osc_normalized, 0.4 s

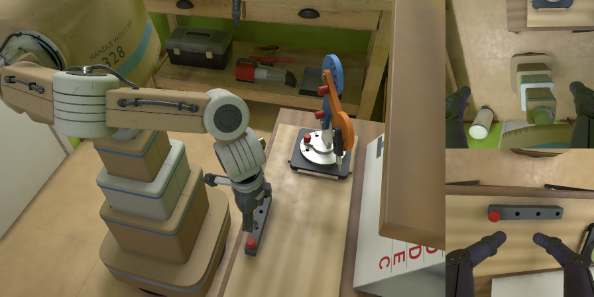R 521 -306 125, 6 17 -98, 1 98 18, 34, tips 0 -26 146, 0 25 147. L 392 119 363, 0 0 -100, 0 -100 0, 126, tips 0 75 146, 0 -74 147. Base. Camera 633 -709 788, -26 62 -74, 95 29 -9

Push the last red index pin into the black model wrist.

[-0.036, -0.182, -0.207, -0.210, 0.072, 0.010, 0.45, 0.000, 0.000, 0.000, 0.000, 0.000, 0.000, 0.000, 0.000, 0.000, 0.000, 0.000, 0.000, -1.00, 0.000, 0.000, 0.000, 0.000, 0.000, 0.000, 0.000, 0.000, 0.000]
